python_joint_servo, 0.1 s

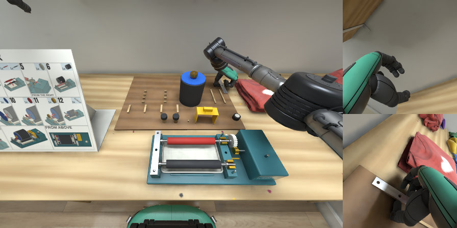R joints 97 15 -80 38 45 -101 109, 704 -270 4, 1 0 -100, 2 -100 0, 16, tips 17 25 107, 17 69 108, 7 44 74, -10 40 66, -21 39 60. L joints 146 76 -95 114 64 -73 49, 574 336 353, 48 9 -87, -86 -15 -49, 38, tips 15 -20 125, 24 -73 125, 6 -73 125, -10 -40 66, -21 -39 59. Torso joints 143. Base. Head 0 34. Camera 201 0 375, 65 0 -76, 0 -100 0
right.servo_j([1.698, 0.257, -1.404, 0.664, 0.780, -1.770, 1.898])
right.gripper.move(0.016)
right.move_thumb(0.017, 0.025, 0.107)
right.move_index(0.017, 0.069, 0.108)
right.move_middle(0.007, 0.044, 0.074)
right.move_ring(-0.010, 0.040, 0.066)
right.move_little(-0.021, 0.039, 0.060)
left.servo_j([2.555, 1.320, -1.663, 1.991, 1.114, -1.271, 0.857])
left.gripper.move(0.038)
left.move_thumb(0.015, -0.020, 0.125)
left.move_index(0.024, -0.073, 0.125)
left.move_middle(0.006, -0.073, 0.125)
left.move_ring(-0.010, -0.040, 0.066)
left.move_little(-0.021, -0.039, 0.059)
torso.move(0.143)
base.move(0.000, 0.000, 0.000)
head.move(0.001, 0.600)

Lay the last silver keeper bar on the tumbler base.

right.servo_j([1.689, 0.248, -1.404, 0.645, 0.775, -1.754, 1.895])
right.gripper.move(0.011)
right.move_thumb(0.017, 0.030, 0.107)
right.move_index(0.017, 0.064, 0.108)
right.move_ring(-0.010, 0.041, 0.066)
left.servo_j([2.553, 1.316, -1.665, 1.989, 1.113, -1.270, 0.858])
left.move_middle(0.006, -0.074, 0.125)
